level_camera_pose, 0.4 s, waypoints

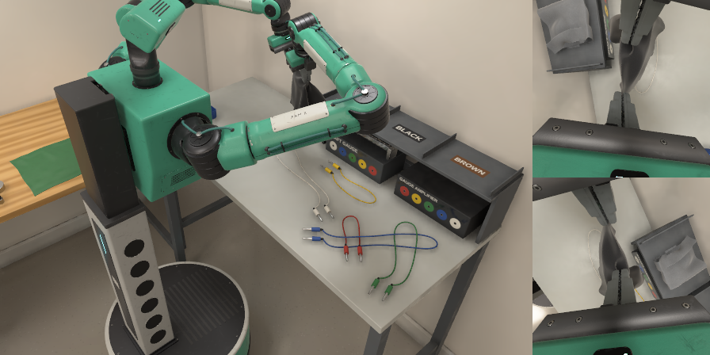R 129 710 1364, 10 93 34, 91 -23 34, 2. L 92 711 1450, 29 95 -8, -90 24 -36, 2. Base. Camera 1891, 0 64 77, 100 0 0
R532678591510593534591477534002 L523678612529595492410524464002 B500500500

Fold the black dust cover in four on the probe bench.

R540671583507592538581472552000 L526671602533594500421528446000
